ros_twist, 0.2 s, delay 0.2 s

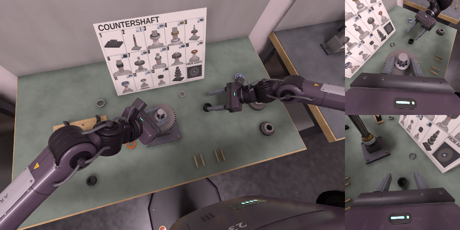R 470 -166 923, 30 70 -64, 92 -39 0, 62. L 417 65 1040, 35 -68 -64, -89 -46 0, 41. Base. Camera 222 103 1577, 33 -13 -94, -26 -96 5

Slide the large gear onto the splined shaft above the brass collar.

right_twist: {linear: {x: 0.000, y: 0.000, z: 0.000}, angular: {x: 0.00, y: 0.00, z: 0.00}}
right_gripper: {position: 0.072}
left_twist: {linear: {x: -0.001, y: 0.001, z: -0.062}, angular: {x: 0.00, y: 0.00, z: 0.00}}
left_gripper: {position: 0.031}
cmd_vel: {linear: {x: 0.000, y: 0.000}, angular: {z: 0.00}}
